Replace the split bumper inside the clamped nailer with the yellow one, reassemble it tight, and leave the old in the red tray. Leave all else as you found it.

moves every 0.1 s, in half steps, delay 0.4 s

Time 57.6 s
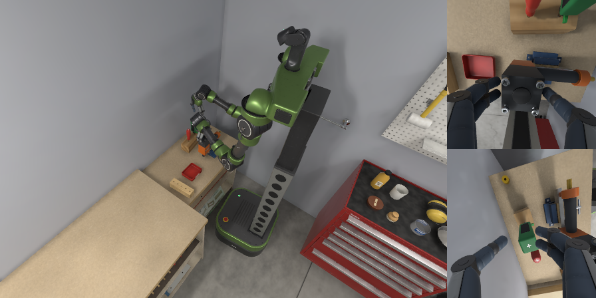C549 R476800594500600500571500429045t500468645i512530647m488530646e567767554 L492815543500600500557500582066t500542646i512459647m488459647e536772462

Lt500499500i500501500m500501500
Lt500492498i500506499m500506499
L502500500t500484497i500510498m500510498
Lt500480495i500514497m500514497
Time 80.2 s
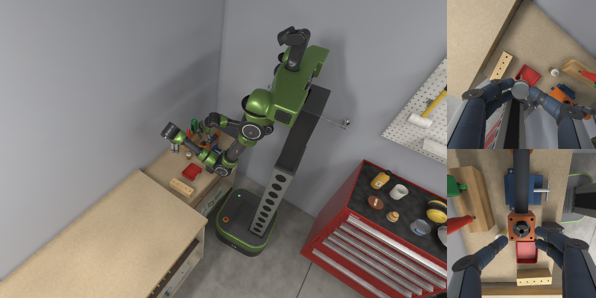C549 R492817543500600500587500450043t500469645i512529647m488530646e593774541 L452789495500600501509499600022t500520645i512481646m488480646e524770453

R502536502m500495500
R502540502t500505500i500495500
R502532500t500504500i500495500m500495500
R502526500t500504500i500495500m500495500
R502516500t500504500i500495500m500495500
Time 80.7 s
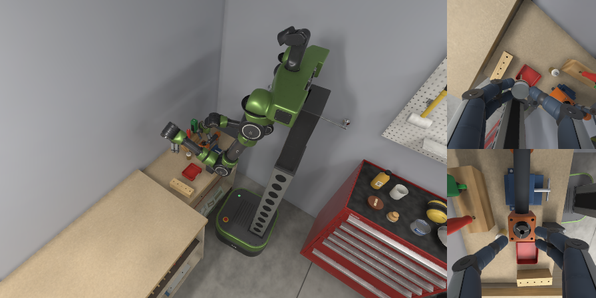C549 R492818544500600500587500450042t500470645i512529647m488529646e593774541 L452789495500600500509500600022t500520645i512481646m488480646e524770453

R502510500t500504500i500495500m500495500
Rt500504500i500495500m500495500
R502502500t500504500i500495500m500495500
Rt500501500i500499500m500499500
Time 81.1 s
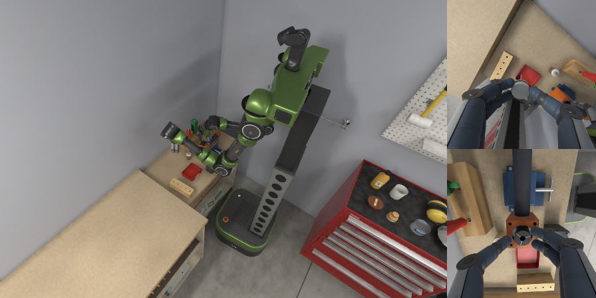C549 R491824544500600500587500450030t500476645i512522647m488523646e593774542 L452789495500600500509500600022t500520645i512481646m488480646e524770453

Rt500504499i500497499m500498499
Rt500507498i500495498m500495498
Rt500508497i500493498m500494498
Rt500508497i500494498
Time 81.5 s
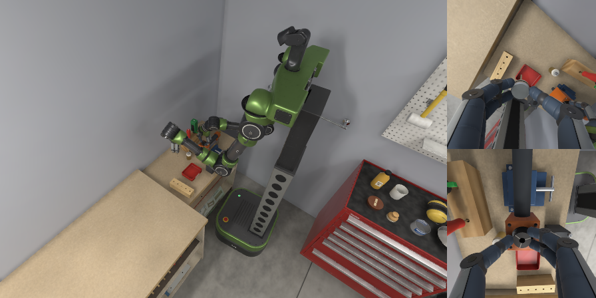C549 R491825544500600500587500450022t500479646i512518647m488519647e593774542 L452789495500600500509500600022t500520645i512481646m488480646e524770453

Rt500509497i500493498m500493498
hold
Rt500508498
hold
R502494500
R502486500
R502474500
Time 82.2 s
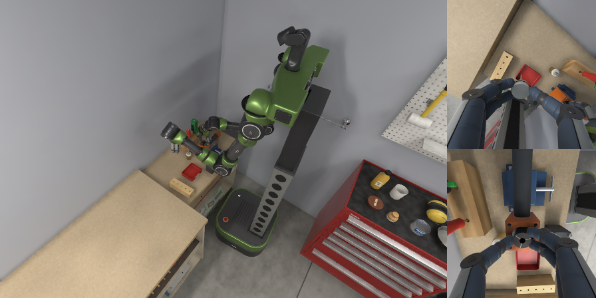C549 R491825544500600500587500450020t500480645i512517647m488518646e593774542 L452789495500600500509500600022t500520645i512481646m488480646e524770453

R502464500
R502458500
R500456498
R493460481
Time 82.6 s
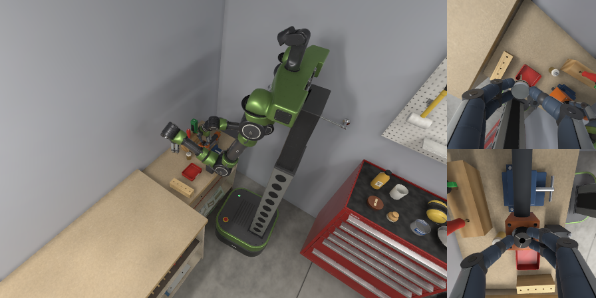C549 R492825544500600500587500450020t500480645i512517647m488518646e593774542 L452789495500600500509500600022t500520645i512481646m488480646e524770453

R482470460
R469500430
R457532408
R451556392
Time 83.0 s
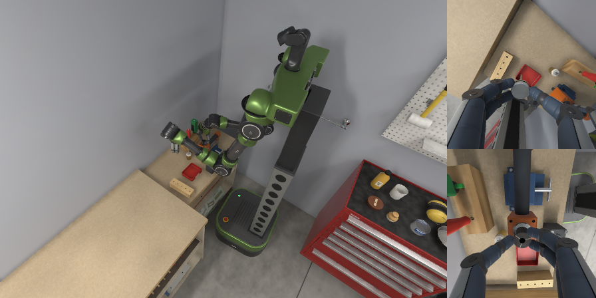C549 R492819544500600500587500450020t500480645i512517647m488518646e593774541 L452789495500600500509500600022t500520645i512481646m488480646e524770453

R445566385
R445570381
R447574383
R453584394
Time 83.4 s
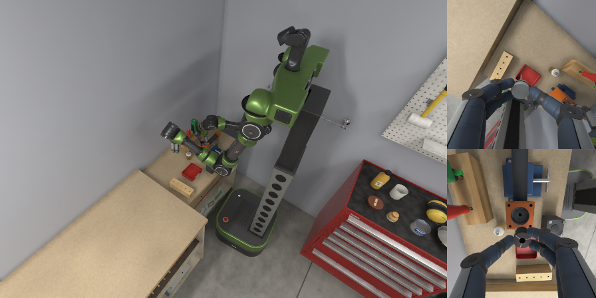C549 R487818535500600500587500450020t500480645i512517647m488518646e587773540 L452789495500600500509500600022t500520645i512481646m488480646e524770453

R459594409
R472594438
R486588462
R495566483
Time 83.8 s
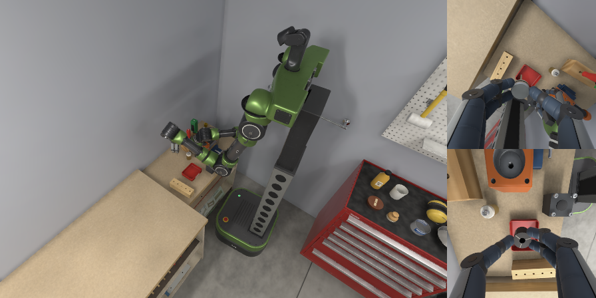C549 R479827519500600500587500450020t500480645i512517647m488518646e576770534 L452789495500600500509500600022t500520645i512481646m488480646e524770453

R501546494
hold
R502512502
hold
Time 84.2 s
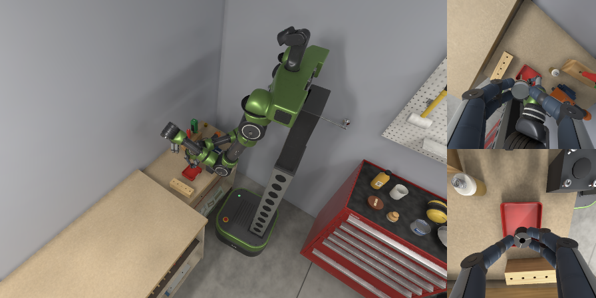C549 R472843505500600500587500450020t500480645i512517647m488518646e566766527 L452789495500600500509500600022t500520645i512481646m488480646e524770453

hold
hold
hold
hold
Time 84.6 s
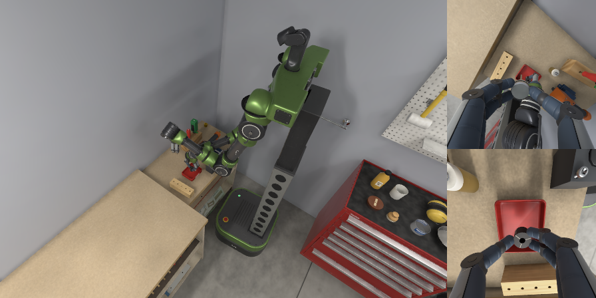C549 R472849504500600500587500450020t500480645i512517647m488518646e563764526 L452789495500600500509500600022t500520645i512481646m488480646e524770453

hold
R504498501
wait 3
R503510506500502500500
R503522508
R501536508
R503542506
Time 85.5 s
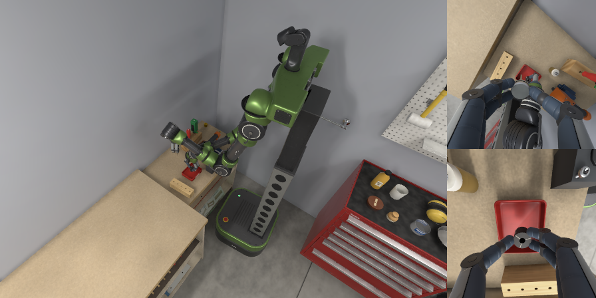C549 R472850504500600500587500450020t500480645i512517647m488518646e563764526 L452789495500600500509500600022t500520645i512481646m488480646e524770453

R503540504
R502532502
R502522502
R502514500t500506498i500494498m500495499
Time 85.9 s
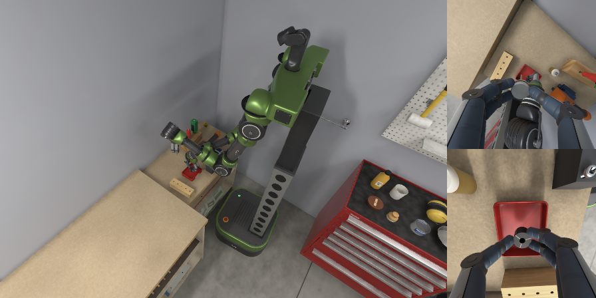C549 R472853505500600500586500449020t500480645i512517647m488518646e562764526 L452789495500600500509500600022t500520645i512481646m488480646e524770453

Rt500502499i500498499m500498499
Rt500499500i500501500m500501500
Rt500498500i500502500m500502500
Rt500497500i500503500m500503500
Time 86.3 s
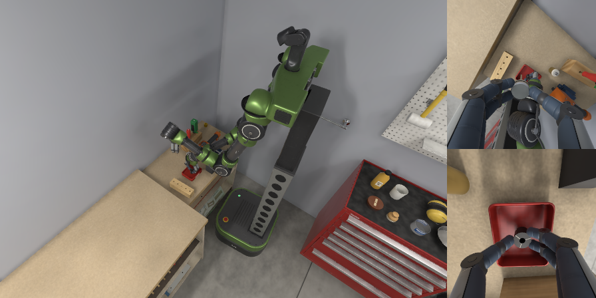C549 R472858505500600500586500449020t500480645i512517647m488518646e559762525 L452789495500600500509500600022t500520645i512481646m488480646e524770453

Rt500496500i500504500m500504500
Rt500496500i500506500m500505500
hold
Rt500499500
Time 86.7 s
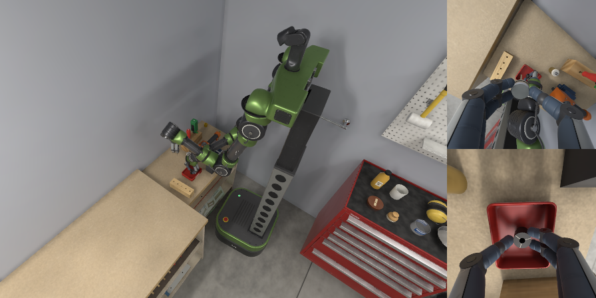C549 R472859505500600500586500449023t500479645i512518647m488519647e558761524 L452789495500600500509500600022t500520645i512481646m488480646e524770453

hold
hold
hold
R504490501
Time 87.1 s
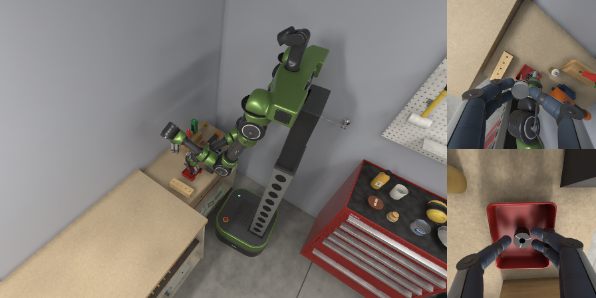C549 R472859505500600500586500449033t500474645i512524647m488524647e558761524 L452789495500600500509500600022t500520645i512481646m488480646e524770453

R504482501
R504466501
R502452500t500496500i500504500m500504500
R502428502t500495500 Lt500491497i500508498m500509497
R503406506t500496500m500504500
R505386517500502500500
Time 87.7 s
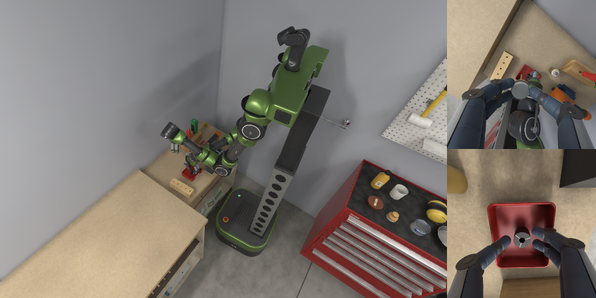C549 R472859505500600500586500449034t500474645i512525647m488525647e559762525 L452789495500600500509500600022t500520645i512481646m488480646e524770453

R507374531500504500500
R512374553500506500500
R514380573500508500500
R519396594498510500500
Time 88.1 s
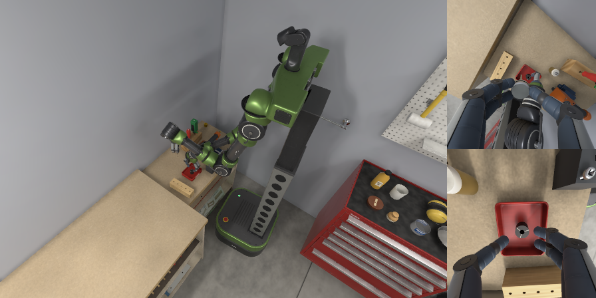C549 R472849505500600500586500449042t500470645i512528647m488529647e564765527 L452789495500600500509500600022t500520645i512481646m488480646e524770453

R522412612498514500500
R524428624498516502500
R523440632498516502500
R526448636500516502500
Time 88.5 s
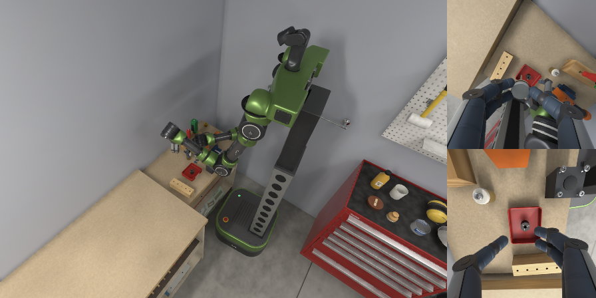C549 R473830512499600500585500447043t500469645i512529647m488530647e570768531 L452789495500600500509500600022t500520645i512481646m488480646e524770453

R526452638500516502500
R526452638500516502500
R526454638498518502500
R524454638498518502500
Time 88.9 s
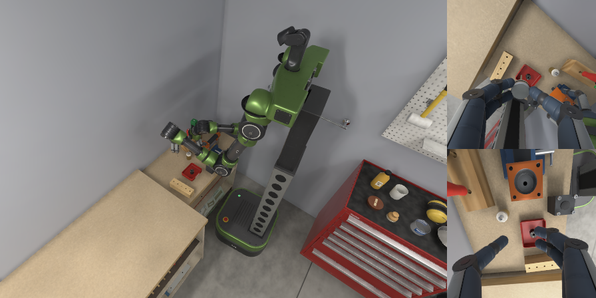C549 R476817530498600498580500441043t500469645i512529647m488530647e576771537 L452789495500600500509500600022t500520645i512481646m488480646e524770453

R524454638498518502500
R524454638500516502500
R526456638500516502500
R526460638500516502500
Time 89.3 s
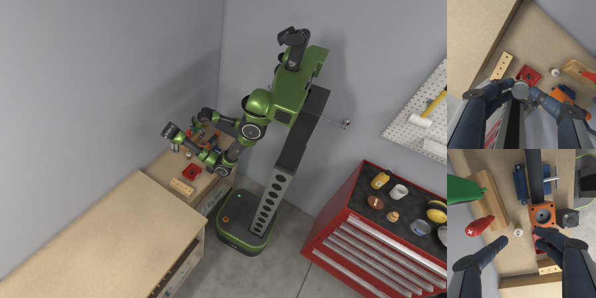C549 R479811549497600498576501435043t500469645i512529647m488530647e580772542 L452789495500600500509500600022t500520645i512481646m488480646e524770453

R526468640498518500500
R527478642498518502500
R525490644498518502500
R527510642498516502500
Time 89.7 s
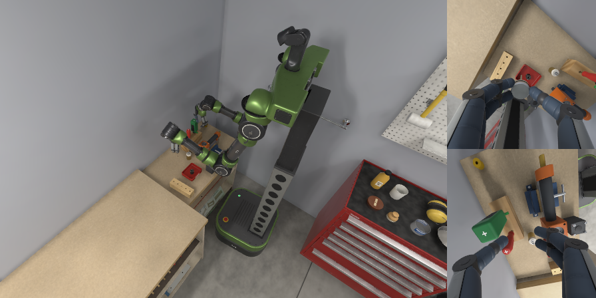C549 R483803574496600497568501427043t500469645i512529647m488530647e579771547 L452789495500600500509500600022t500520645i512481646m488480646e524770453

R526530636500516502500
R524556626500516502500
R522580612500514502500
R517600594500512502500
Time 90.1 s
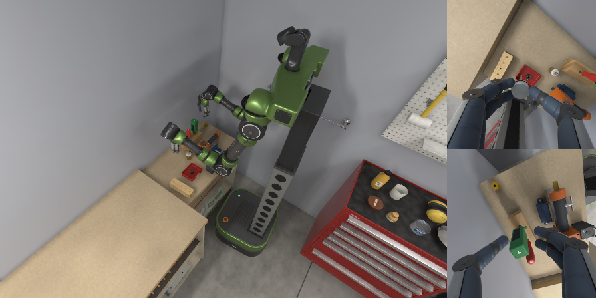C549 R487799596495600496561500421043t500469645i512529647m488530647e577770553 L452789495500600500509500600022t500520645i512481646m488480646e524770453

R516616574500510502500
R513628555500508502500
R510636539
R506638525
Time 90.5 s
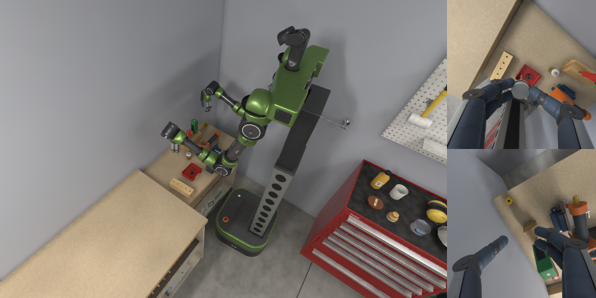C549 R490806616494600496554500416043t500469645i512529647m488530647e575769559 L452789495500600500509500600022t500520645i512481646m488480646e524770453

R504634514
R505620505
R504600499
R504572499
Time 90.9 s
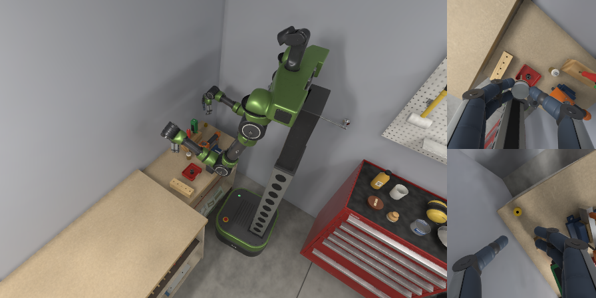C549 R491825627493600495550500414043t500469645i512529647m488530647e574768563 L452789495500600500509500600022t500520645i512481646m488480646e524770453

R502546498
hold
R502512498500502500500
hold
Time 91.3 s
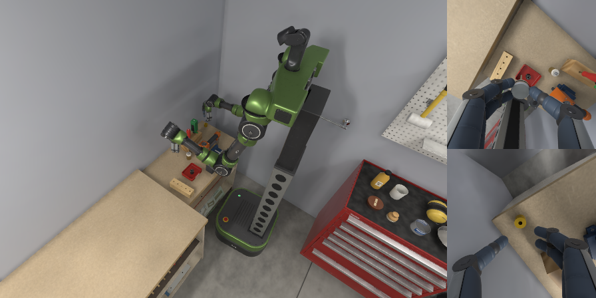C549 R492845629493600496550500413043t500469645i512529647m488530647e571766566 L452789495500600500509500600022t500520645i512481646m488480646e524770453

hold
hold
hold
hold
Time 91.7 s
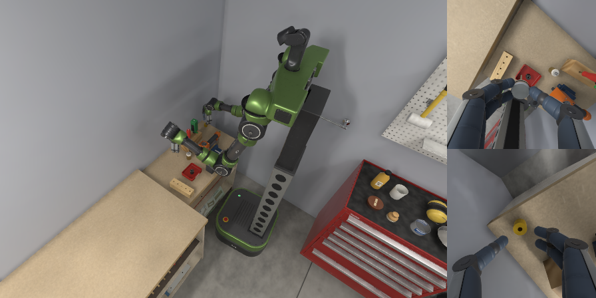C549 R492851629493600496550500413043t500469645i512529647m488530647e570765567 L452789495500600500509500600022t500520645i512481646m488480646e525770453

hold
hold
R502496498
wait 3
R500512502500498500500
R499528506t500504500i500495500m500495500
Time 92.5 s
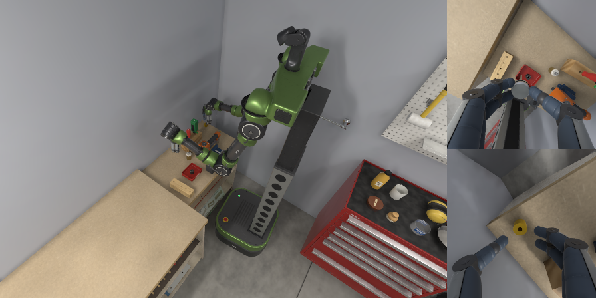C549 R492852629493600496549500413043t500469645i512529647m488530647e569765567 L452789495500600500509500600022t500520645i512481646m488480646e524770453

R499540506t500505500i500494500
R501542504t500505500i500494500m500495500
R502536500t500505500i500494500m500495500
R502524500t500505500i500494500m500495500
R502516498t500505500i500494500m500495500
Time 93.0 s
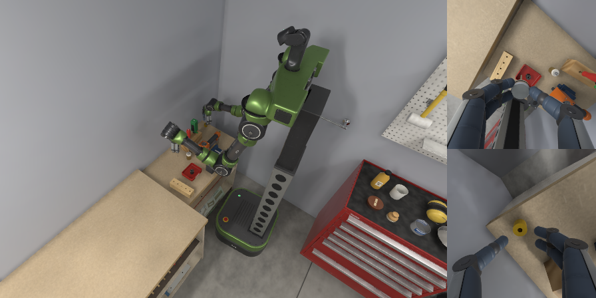C549 R492853629493600496550500413043t500469645i512529647m488530647e569764568 L452789495500600500509500600022t500520645i512481646m488480646e524770453

R502508500t500505500i500494500m500495500
Rt500505500i500494500m500495500
Rt500499500i500499500m500495500
Rt500503499i500497499m500498499
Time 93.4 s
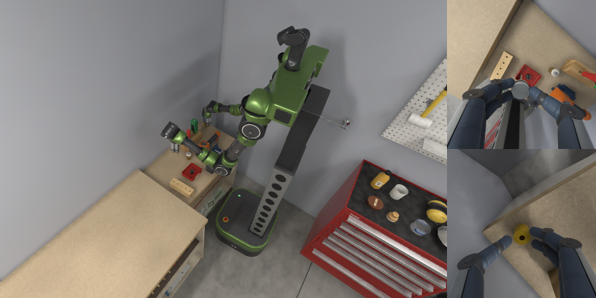C549 R491860630493600496550500413028t500477645i512521647m488522647e565762571 L452789495500600500509500600022t500520645i512481646m488480646e524770453

Rt500507497i500495497m500496498
Rt500511496i500493497m500495498
Rt500507498i500496498m500497499
R502498498m500496499
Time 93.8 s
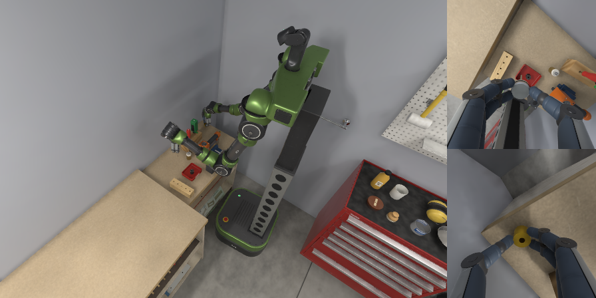C549 R491861630493600496550500413022t500479646i512517648m488518647e564761572 L452789495500600500509500600022t500520645i512481646m488480646e525770453

hold
Ri500495499
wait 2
R502490500
R502478500
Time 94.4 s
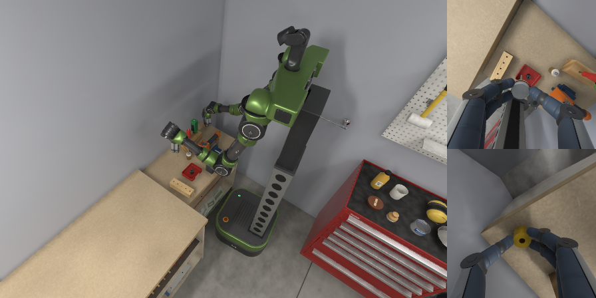C549 R491861630493600496550500413020t500480645i512517647m488518647e564761572 L452789495500600500509500600022t500520645i512481646m488480646e524770453

R502460500
R502444498
R501422494
R504402487500498500500
R509388468500494500500
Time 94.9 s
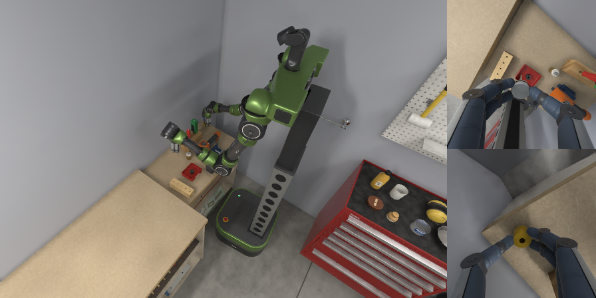C549 R491859630493600496550500413020t500480645i512517647m488519647e565762571 L452789495500600500509500600022t500520645i512481646m488480646e524770453

R514384445500490500500i500494498m500495498
R519400414500484500500t500507498m500494498
R523418391500480500500t500508498i500493498m500493498
R526440372498478500500
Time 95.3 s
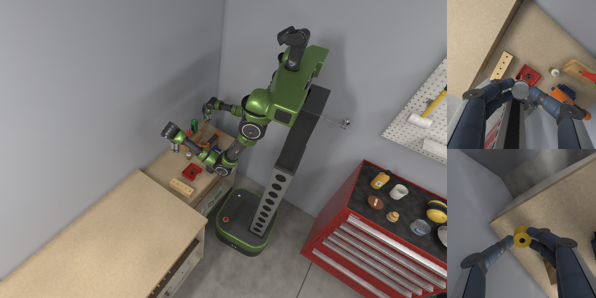C549 R491850629493600496550500413020t500480645i512517647m488519647e570765567 L452789495500600500509500600022t500520645i512481646m488480646e524770453

R527452366498476500500
R525460362498476500500t500508497
R520464361500476500500
R514466360500476500500
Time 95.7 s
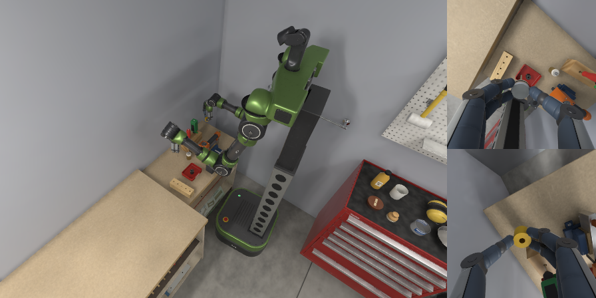C549 R494832616493600496557501418020t500481645i512516647m488518646e579770558 L452789495500600500509500600022t500520645i512481646m488480646e524770453

R506466359498476500500
R498464359498474500500
R490464360498474498500
R484464359498476498500
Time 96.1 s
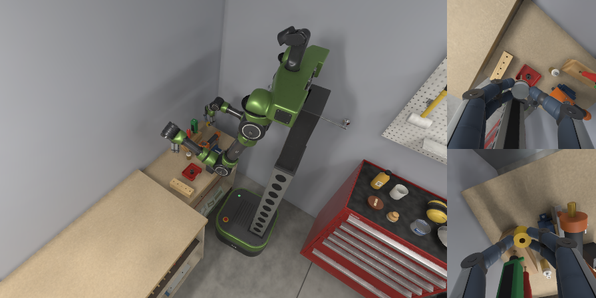C549 R498826595493600495567501426020t500481645i512516647m488518647e591774548 L452789495500600500509500600022t500520645i512481646m488480646e524770453

R478466362498476500500
R476466362498476500500
R475470368500476500500
R481492392498480500500
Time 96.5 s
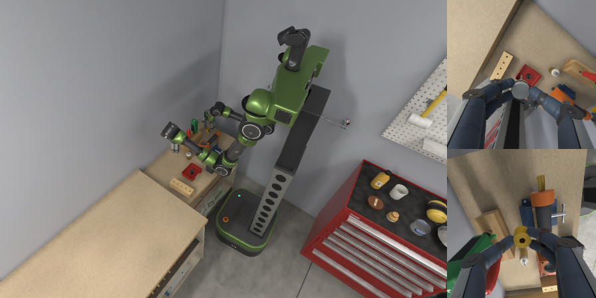C549 R497820573494600494577501436020t500481645i512517647m488518647e597774544 L452789495500600500509500600022t500520645i512481646m488480646e524770453

R485516421498486500500t500506498i500494498m500494498 Lt500492498i500509497
R495528454t500505499m500495498
R499528478i500495498
R501518492
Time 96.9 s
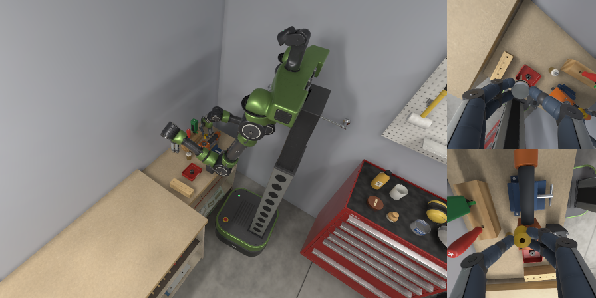C549 R493816551495600493584500446020t500481645i512517647m488518647e597774543 L452789495500600500509500600022t500520645i512481646m488480646e524770453

R502512498m500496499
hold
hold
hold
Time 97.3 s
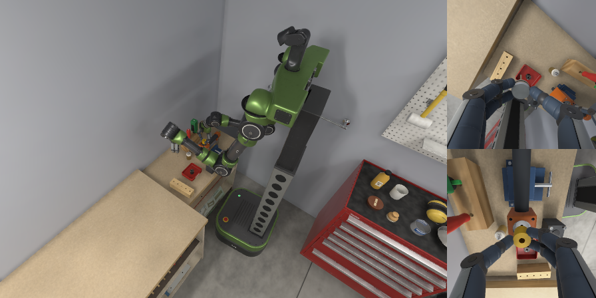C549 R492819544496600493587500450020t500480645i512516647m488518646e595774542 L452789495500600500509500600023t500521645i512482646m488481646e524770453

hold
hold
hold
R504500501
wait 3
R502502502502500500500
R500506502
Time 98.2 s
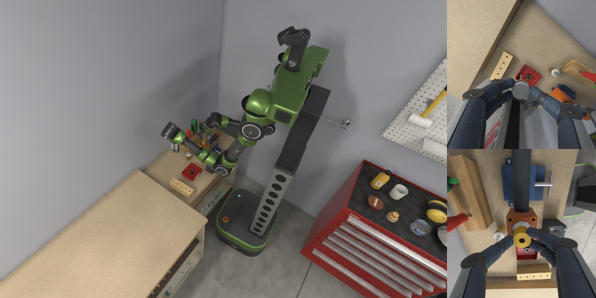C549 R492820543496600492587500450020t500480645i512516647m488518646e596774542 L452789495500600500509500600023t500521645i512482646m488481646e524770453

R500512502
R502516502500500498500
R502516500
R502514500
R502512500
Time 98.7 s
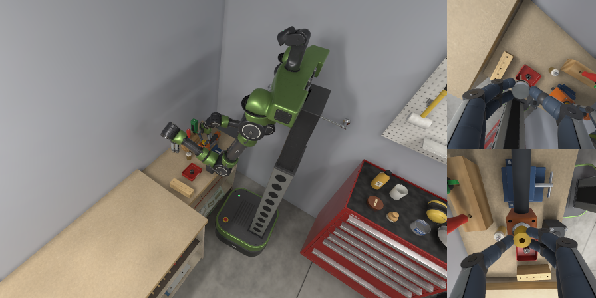C549 R492821544496600493587500450020t500480645i512516647m488518646e596774542 L452789495500600500509500600023t500521645i512482646m488481646e524770453

R502510500
hold
R502504500t500504499i500497499m500497499
Rt500501500i500499500m500499500
